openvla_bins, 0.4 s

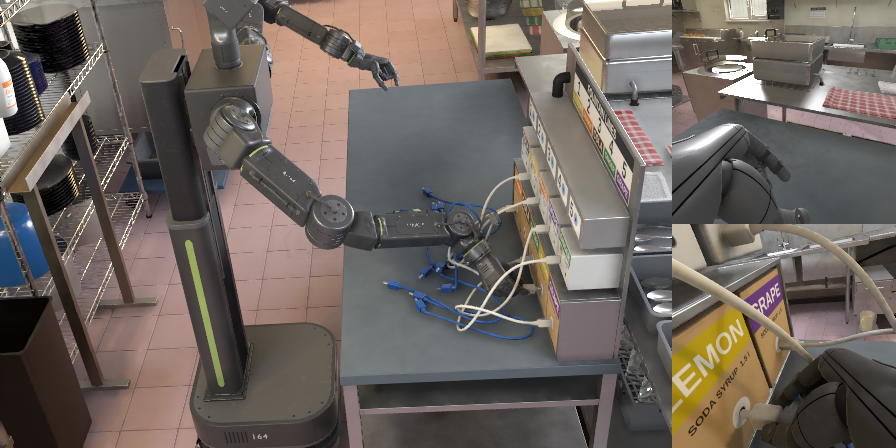R 418 144 1753, 81 46 36, -2 64 -77, 5, tips 13 26 105, 15 50 106, 6 37 53, -9 37 47, -18 36 43. L 160 -407 2305, 47 88 -2, -77 41 -48, 17, tips 13 -19 104, 13 -60 105, 5 -37 62, -8 -34 56, -18 -33 50. Base. Camera 1178, -9 -83 -55

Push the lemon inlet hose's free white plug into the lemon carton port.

130 128 128 128 128 128 0 128 128 128 128 128 128 128 128 128 128 128 128 128 128 128 128 128 128 128 128 128 54 128 128 128 128 128 128 128 128 128 128 128 128 128 128 128 128 128 128
